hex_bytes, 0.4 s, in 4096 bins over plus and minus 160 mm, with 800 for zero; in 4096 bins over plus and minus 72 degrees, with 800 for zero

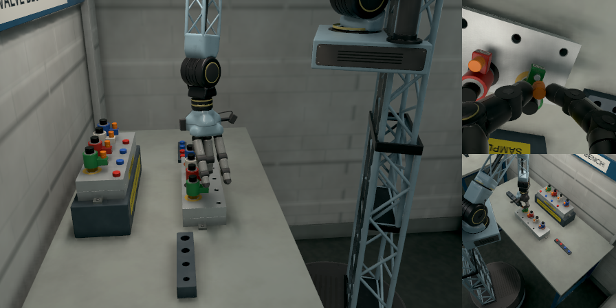R -71 529 1137, 3 100 -7, 34 -7 -94, 12, tips 0 -19 176, 30 110 169, 0 17 178, -30 111 168. Base. Camera 684, 0 39 92, 100 -1 0

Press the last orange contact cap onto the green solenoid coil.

8037F9889800800800FFF800800800800800800800800800800800800800800800
